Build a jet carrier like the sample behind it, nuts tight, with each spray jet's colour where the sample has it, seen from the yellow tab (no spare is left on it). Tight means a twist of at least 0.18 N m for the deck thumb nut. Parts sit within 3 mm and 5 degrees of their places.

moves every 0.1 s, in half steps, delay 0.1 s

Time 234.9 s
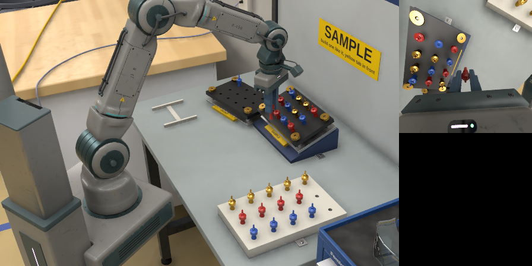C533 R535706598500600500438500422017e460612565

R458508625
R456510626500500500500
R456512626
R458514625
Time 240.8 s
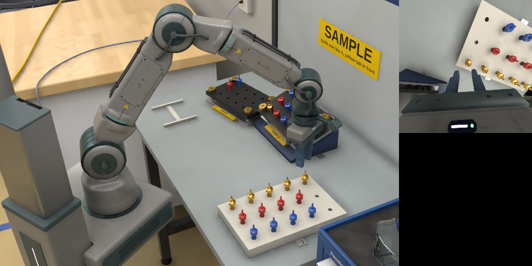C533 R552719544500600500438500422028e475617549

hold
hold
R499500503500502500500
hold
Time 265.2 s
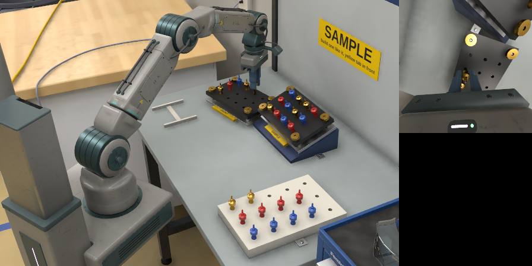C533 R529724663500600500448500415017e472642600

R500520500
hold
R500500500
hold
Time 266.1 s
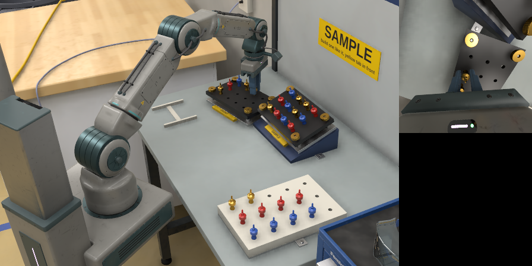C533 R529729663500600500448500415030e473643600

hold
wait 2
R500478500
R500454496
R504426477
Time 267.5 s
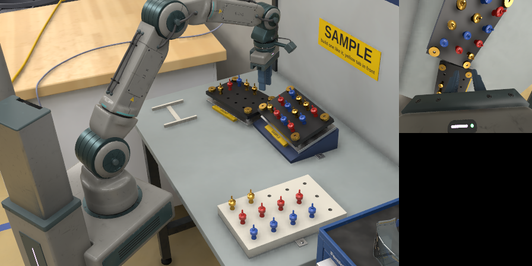C533 R535704625500600500448500414029e467620577

R520500369
R518502370
R519504371
R519508371
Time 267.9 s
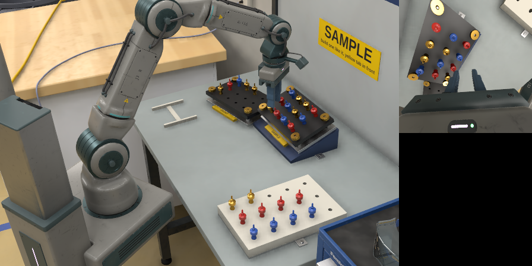C533 R539704598500600500449500414029e464614565

R519510371500498500500
R518512370
R518514370
R519518371
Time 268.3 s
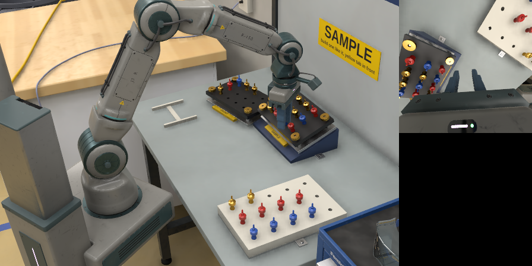C533 R543706571500600500449500414029e464611555

R520518373
R519520371
R517524372
R518526374e527514450
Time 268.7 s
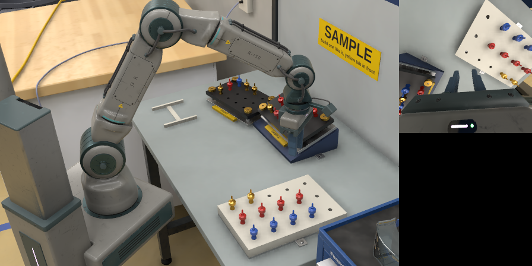C533 R547710544499600500449500414029e468612547

R518528374499498498500
R518532378
R517536392
R513534421
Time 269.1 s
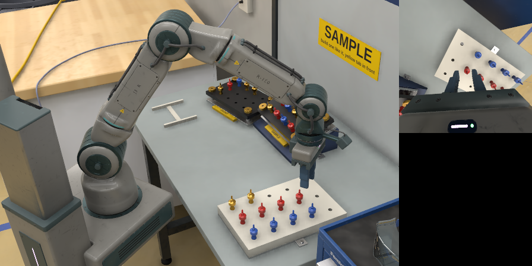C533 R551717518500600500450500413029e474616537

R508530451
R503516480
R500506494
hold
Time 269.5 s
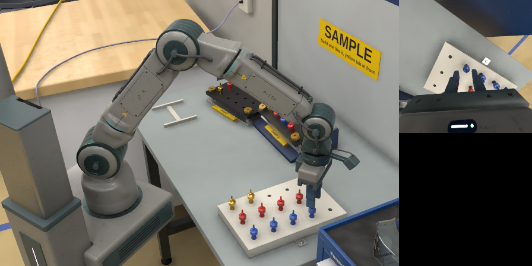C533 R553722509500600500450500413029e479620532

hold
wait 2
R499510498
R500522496
R500534496
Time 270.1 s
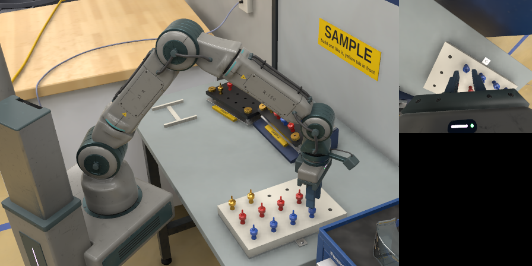C533 R552722509500600500450500413029e479620532

R500538500
R500534500
R500526500
R500514500
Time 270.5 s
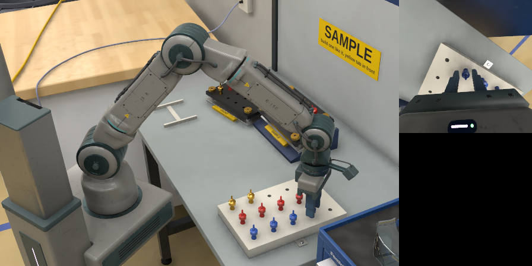C533 R552730509500600500450500413029e482622531

hold
hold
R500498500500500500470
hold
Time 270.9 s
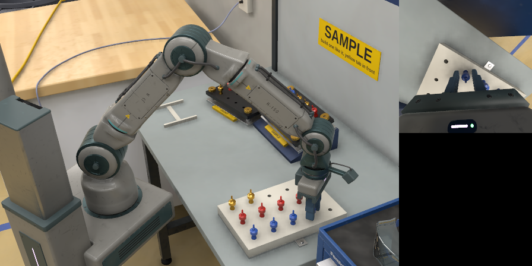C533 R552731509500600500450500413029e483623531

hold
hold
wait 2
R500478500
R499452503
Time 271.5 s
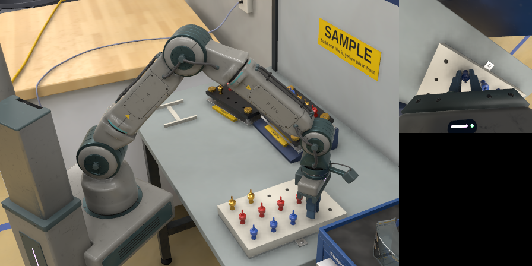C533 R552731509500600500450500413017e483623531

R496424512
R490414530
R484420567
R476436600
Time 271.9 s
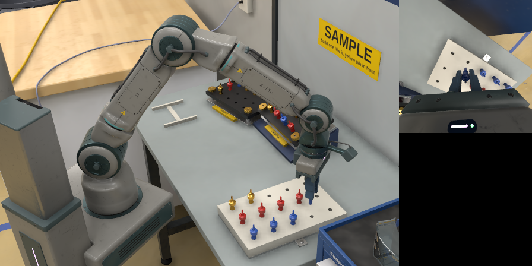C533 R551716513500600500450500413017e476618533

R470456624
R469470631
R467482632
R468488634
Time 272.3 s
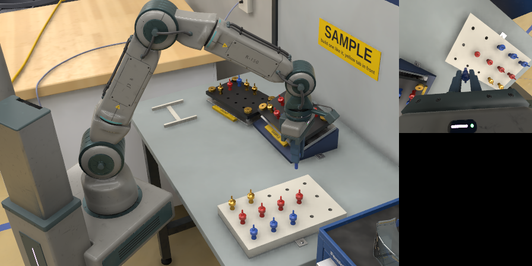C533 R545707539500600499450500413017e466611542

R468492634
R468494634
R470498633
R470500633
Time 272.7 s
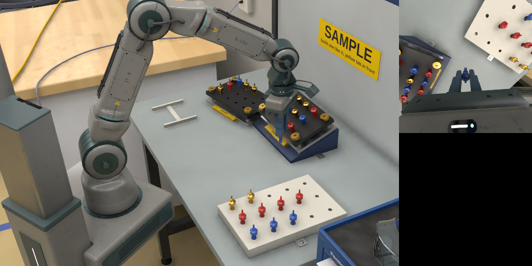C533 R538705566500600500450500413017e460609551

R468502634
R468504634
R470506633
R470508633
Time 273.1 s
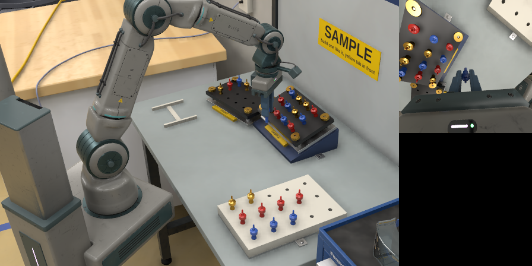C533 R532706594500600500450500413017e459610559

R470510633e513522549
R468512634
R469514631
R469514631500500500500
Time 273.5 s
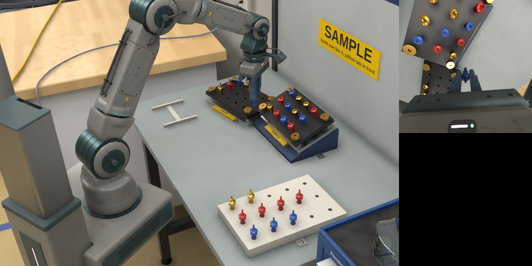C533 R525708622500600500450500413017e461614570

R470518633
R469522631
R469526627
R471528615
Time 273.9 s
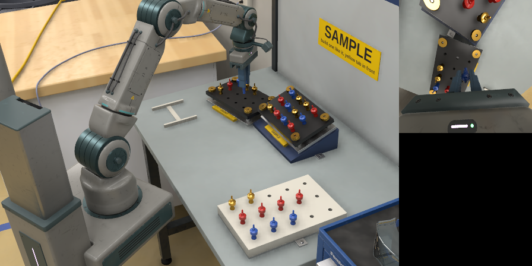C533 R518712649500600499450499413017e463623585

R479530586
R488528555
R496516523
R500506506
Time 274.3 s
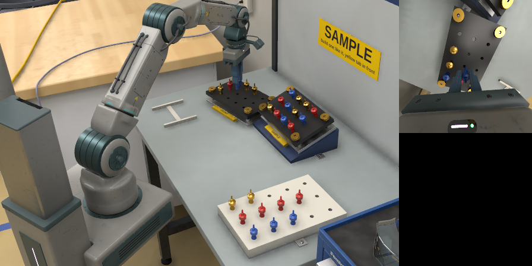C533 R514718666500600500450500413017e464633597

R500500500
hold
R500502500
R502514499
R502526499
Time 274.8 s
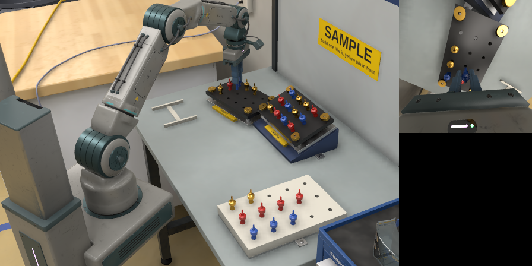C533 R514719666500600500450500413017e464633598

R502532499
R500530500
R500530500
R500532500
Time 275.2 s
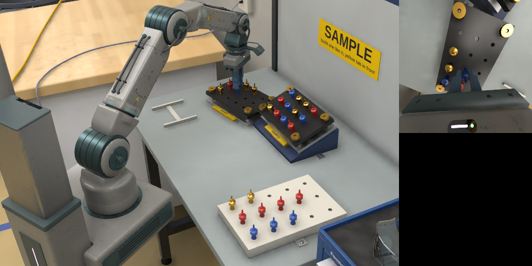C533 R514724666500600500450500413017e465635599

R500522500
hold
hold
R500500500500500500512
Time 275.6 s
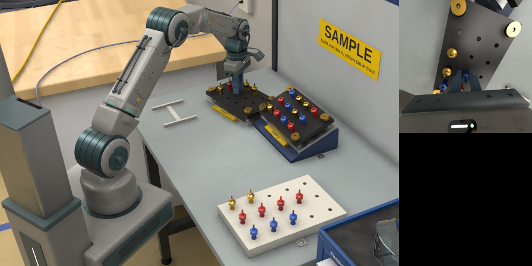C533 R514729666500600500450500413017e466637600

hold
hold
hold
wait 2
R500478500
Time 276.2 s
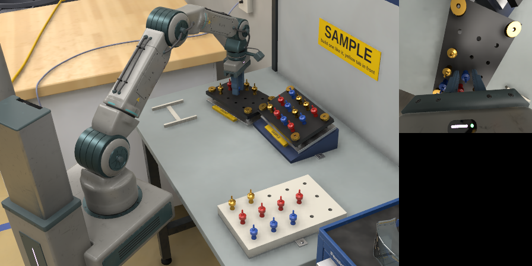C533 R514729666500600500450500413029e466637600

R502456495
R513440473
R526440446
R541448414
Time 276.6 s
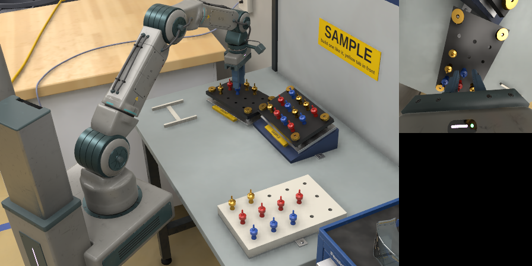C533 R516720662500600500450500413029e465633598

R547460392
R548472379
R547478377
R544484374e508466430
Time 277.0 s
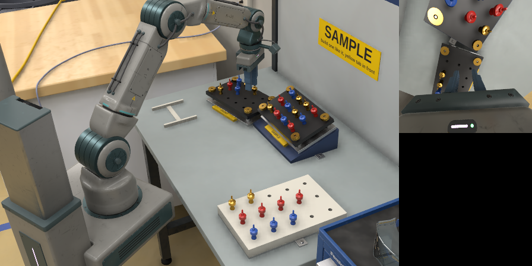C533 R526712640500600500450500413029e465624585

R541488373
R538492370
R536494371
R534496372
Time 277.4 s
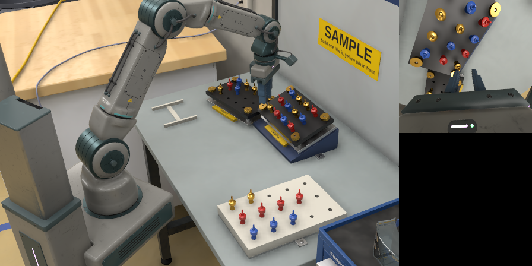C533 R534710614500600500450500413029e466617571

R532498371
R527500368
R524502367500500500500
R524504367
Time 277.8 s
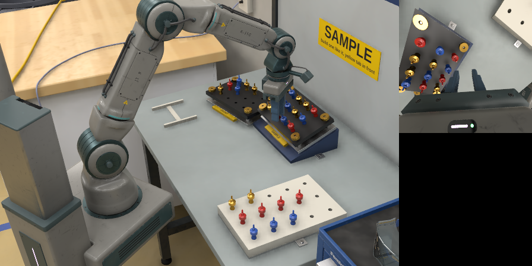C533 R541709586500600500450500413029e466613560

R520506369
R516510368
R513514367
R511518368
